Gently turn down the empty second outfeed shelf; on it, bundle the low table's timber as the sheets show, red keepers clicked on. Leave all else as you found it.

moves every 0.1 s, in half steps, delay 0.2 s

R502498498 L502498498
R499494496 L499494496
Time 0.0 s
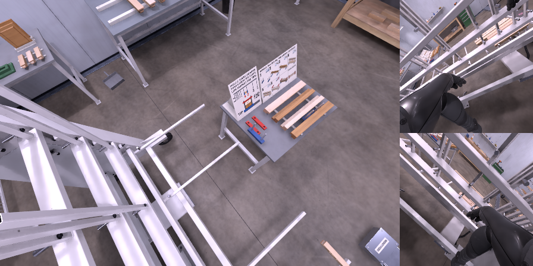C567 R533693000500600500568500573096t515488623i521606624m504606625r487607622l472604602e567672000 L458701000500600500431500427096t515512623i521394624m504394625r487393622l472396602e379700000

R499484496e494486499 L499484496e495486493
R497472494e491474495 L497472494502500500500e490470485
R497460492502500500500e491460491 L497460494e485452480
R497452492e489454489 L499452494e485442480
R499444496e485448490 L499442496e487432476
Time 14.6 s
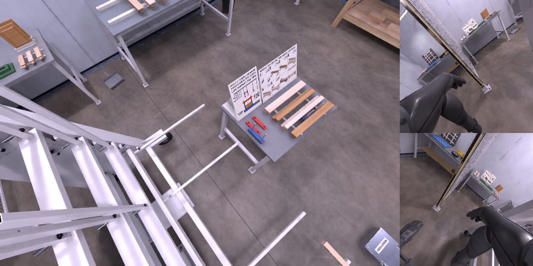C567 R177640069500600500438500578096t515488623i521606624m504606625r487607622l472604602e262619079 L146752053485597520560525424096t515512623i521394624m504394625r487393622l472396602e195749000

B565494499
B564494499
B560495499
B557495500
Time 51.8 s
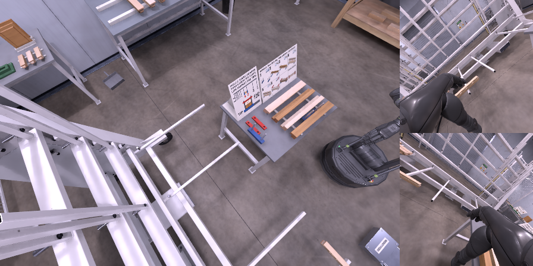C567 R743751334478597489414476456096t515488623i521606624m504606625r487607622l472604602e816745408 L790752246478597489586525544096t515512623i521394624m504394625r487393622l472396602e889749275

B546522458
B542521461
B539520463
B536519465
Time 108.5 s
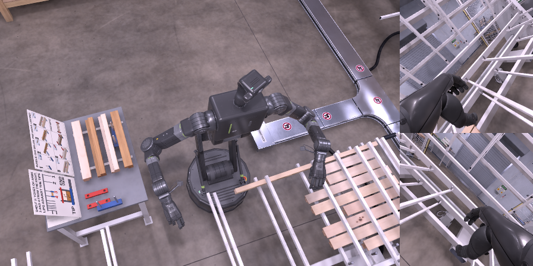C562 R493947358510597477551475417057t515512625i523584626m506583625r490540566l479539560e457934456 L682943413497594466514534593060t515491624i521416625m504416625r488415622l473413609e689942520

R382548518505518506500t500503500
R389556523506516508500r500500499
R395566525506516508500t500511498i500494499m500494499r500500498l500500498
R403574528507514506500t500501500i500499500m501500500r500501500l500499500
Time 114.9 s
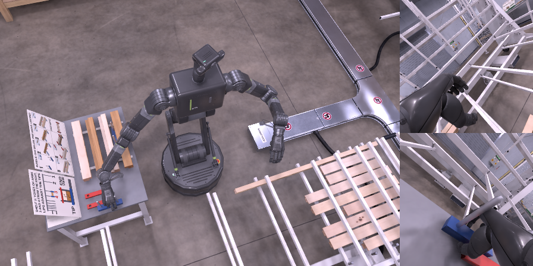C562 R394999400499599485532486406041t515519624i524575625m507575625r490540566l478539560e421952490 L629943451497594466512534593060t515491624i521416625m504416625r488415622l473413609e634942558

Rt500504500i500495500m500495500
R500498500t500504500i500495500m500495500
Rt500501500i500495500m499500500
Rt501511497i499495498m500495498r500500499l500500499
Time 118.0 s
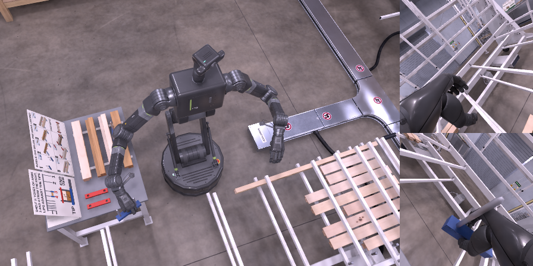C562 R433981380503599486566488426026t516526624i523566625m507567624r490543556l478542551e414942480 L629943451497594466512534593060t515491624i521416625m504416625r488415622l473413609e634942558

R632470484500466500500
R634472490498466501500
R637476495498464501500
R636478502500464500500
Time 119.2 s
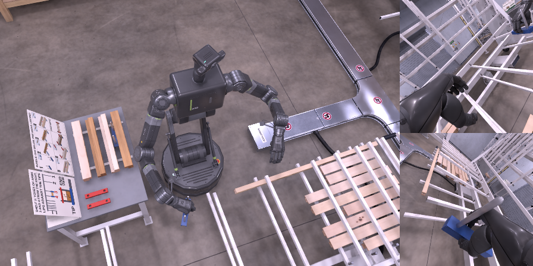C562 R515969381509599493599490491025t515526624i523566625m507567625r490543556l478542551e451942448 L630944451497594466512534593060t515491624i521416625m504416625r488415622l473413609e634942558

R620492567500466500500
R615492572500464500500
R607492571500466500500
R588492565499472498500
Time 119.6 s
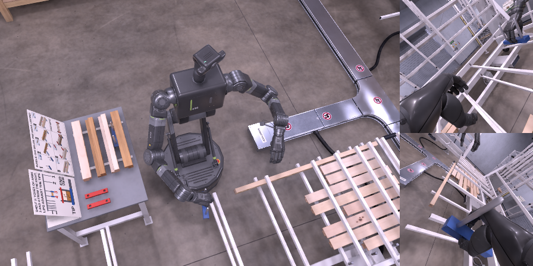C562 R537969392511599494599490512025t515526624i523566625m507567625r490543556l478542551e462942446 L630944451497594466512534593060t515491624i521416625m504416625r488415622l473413609e634942558

R563492550500480500500
R533494529500488500500
R515494513499494498500
R502496504499498498500
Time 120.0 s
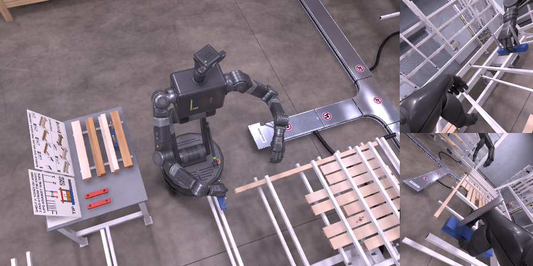C562 R555969404511599497595491531025t515527624i523566625m507567625r490543556l478542551e474942445 L630944451497594466512534593060t515491624i521416625m504416625r488415622l473413609e634942558

hold
hold
hold
hold
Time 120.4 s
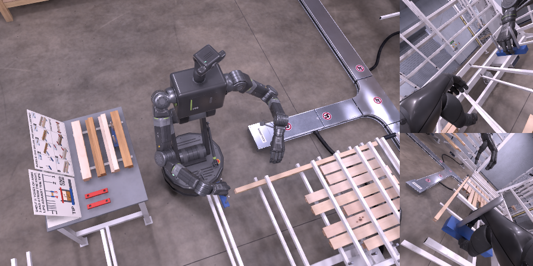C562 R557969405511599497594491534025t515527624i523566625m507567625r490543556l478542551e475941445 L630944451497594466512534593060t515491624i521416625m504416625r488415622l473413609e634942558

hold
R495494503
hold
R495494503
hold
R496494502
hold
R496512502
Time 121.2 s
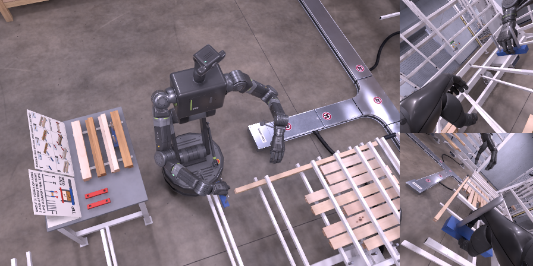C562 R557969405511599497594491534025t515527624i523566625m507567625r490543556l478542551e475942445 L630944451497594466512534593060t515491624i521416625m504416625r488415622l473413609e634942558

R495560503
R491604504499500498500
R491626504
R492618502
R493604503499500498500
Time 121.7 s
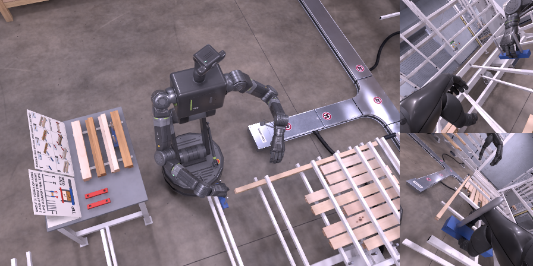C562 R556979406511599497594490534025t515527624i523566625m507567625r490543556l478542551e475945448 L630944451497594466512534593060t515491624i521416625m504416625r488415622l473413609e634942558

R493580503
R493544503
R496512502
hold
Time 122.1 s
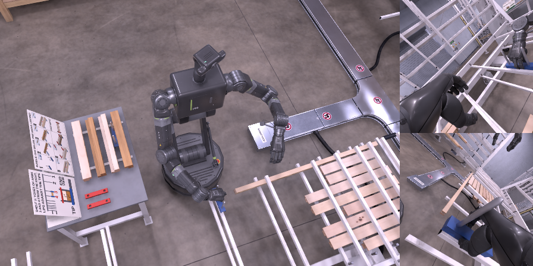C562 R555999406512599498594490534025t515526624i523566625m507567625r490543556l478542551e477949453 L630944451497594466512534593060t515491624i521416625m504416625r488415622l473413609e634942558

hold
hold
R498506501500500500500
R496516502503502501500
R496524502
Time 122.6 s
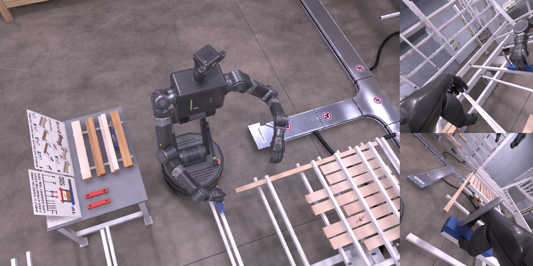C562 R555999406512599497594490534025t515527624i523566625m507567625r490543556l478542551e477949453 L630944451497594466512534593060t515491624i521416625m504416625r488415622l473413609e634942558

R496522500
R496522497
R496522495
R498514492
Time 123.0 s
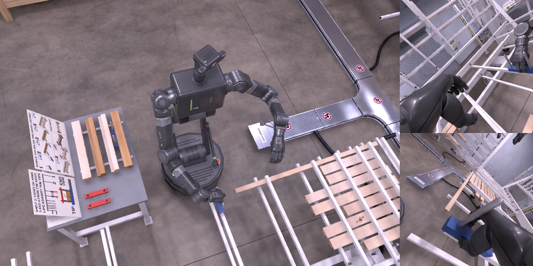C562 R555999406512599499594489533025t515527624i523567625m507567625r490543556l478542551e480949453 L630944451497594466512534593060t515491624i521416625m504416625r488415622l473413609e634942558

R499506489
R500500487497500499500
R500498487
R499496489
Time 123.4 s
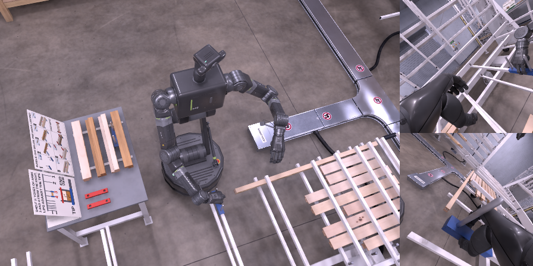C562 R555999405512599499594489533025t515527624i523567625m507567625r490543556l478542551e482948453 L630944451497594466512534593060t515491624i521416625m504416625r488415622l473413609e634942558

hold
hold
hold
R497498495500500500500t501523493i499488497m499489496
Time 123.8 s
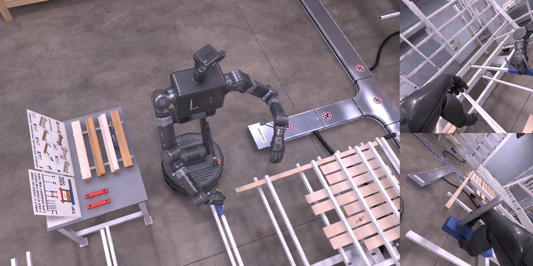C562 R556999404512599498594489533025t516527624i523567625m507567625r490543556l478542551e484947452 L630944451497594466512534593060t515491624i521416625m504416625r488415622l473413609e634942558

Rt500508498i500496499m499496499
Rt500499500i500501500m500501500
Rm500501500
Rt499499500i499501500m500501500
Rt499498500i499502500m500502500
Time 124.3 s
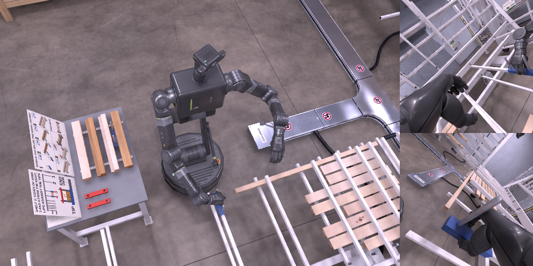C562 R556999404512599498594489533029t516525624i524569625m507569625r490543556l478542551e484946451 L630944451497594466512534593060t515491624i521416625m504416625r488415622l473413609e634942558

Rt499493500i500505500m500505500r500499501l500499501
Rt499491500i500509500m500509500r500499502l501498504
Rt500493500i500506500m500506500r500498506l500499503
Rt500497500i500503500r500499504l501498505
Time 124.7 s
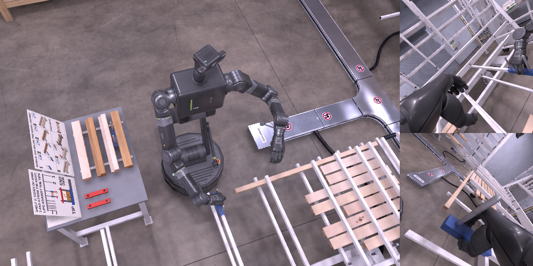C562 R556999403512599498594489533034t516522624i523571625m507571625r490543556l478542551e484946451 L630944451497594466512534593060t515491624i521416625m504416625r488415622l473413609e634942558

R498496501r500499507l500500503
R498476501l500500503
R498450501r500499503l500500502
R497418499r500500501
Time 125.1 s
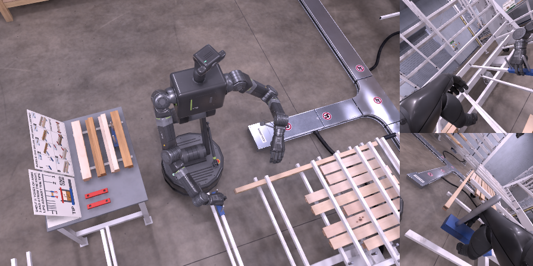C562 R556999403512599498594490533047t515516624i523577625m507577625r490540563l478540557e483946451 L630944451497594466512534593060t515491624i521416625m504416625r488415622l473413609e634942558

R497396499r500500501l501500501
R497382499l501500501
R496378502
R493378499502502499500l500499501
